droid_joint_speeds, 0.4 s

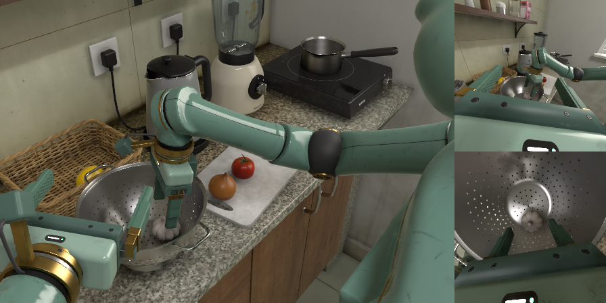R joints 68 -1 -46 75 96 -135 -139, 551 14 95, 9 17 -98, 89 -46 0, 73. L joints 17 61 12 136 -90 47 -35, 434 206 334, 57 -82 -7, -82 -56 -12, 110. Torso joints 308. Camera 63 401 678, 52 -61 -59, -76 -65 0

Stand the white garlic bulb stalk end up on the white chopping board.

[-0.15, -0.04, 0.00, -0.14, -0.34, 0.30, -0.31, 0.34, 0.00, 0.00, 0.00, 0.00, 0.00, 0.00, 0.00, 0.00, 0.000]
